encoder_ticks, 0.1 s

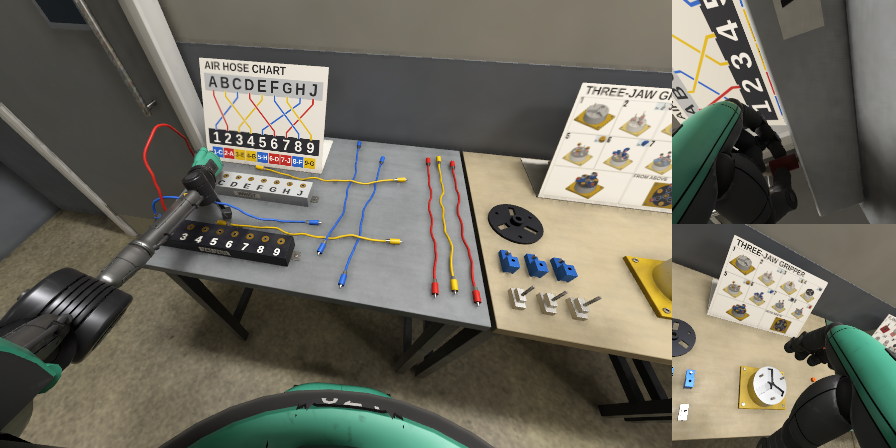R joints 71 114 -26 112 -85 95 -145, 297 -502 491, 1 0 -100, 86 -51 1, 96, tips 15 -12 123, 21 106 124, 4 106 125, -13 107 122, -28 104 102. L joints 36 31 -29 56 -35 -30 8, 676 474 55, 38 84 -39, -92 40 -4, 1, tips 15 -37 105, 18 -61 110, 7 -45 62, -10 -43 56, -23 -42 50. Torso joints 320. Base. Head 5 48. Camera 101 5 551, 62 6 -78, 8 -100 -1
2858,3346,1747,3328,1077,3127,394,96,15,-12,123,21,106,124,4,106,125,-13,107,122,-28,104,102,2459,2396,1723,2684,1655,1711,2139,1,15,-37,105,18,-61,110,7,-45,62,-10,-43,56,-23,-42,50,320,0,0,2048,2102,2597

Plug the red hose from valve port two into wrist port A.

2858,3347,1747,3327,1078,3127,394,96,15,-12,123,21,106,124,4,106,125,-13,107,122,-28,104,102,2467,2397,1717,2685,1675,1703,2117,1,20,-56,92,24,-35,91,7,-45,62,-10,-43,56,-22,-42,51,320,0,0,2049,2102,2596
